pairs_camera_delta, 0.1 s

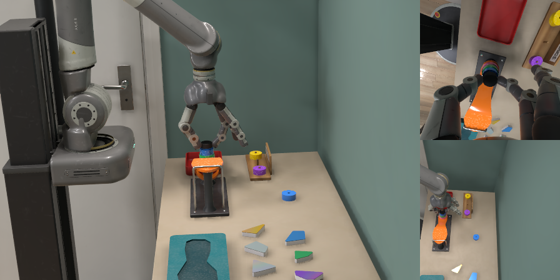R -10 2 1937, 3 95 33, 97 -10 20, 28, tips 0 -27 176, 30 94 176, 0 24 178, -30 99 175. Camera 755, -4 -95 -32

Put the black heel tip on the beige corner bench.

position x=+0 y=+0 z=+0 rotation rx=-0.2 ry=-9.9 rz=-3.9 grip=-14 thumb thumb_x=+0 thumb_y=+7 thumb_z=-2 index index_x=+0 index_y=+0 index_z=+0 middle middle_x=+0 middle_y=-12 middle_z=-4 ring ring_x=+0 ring_y=+0 ring_z=+0
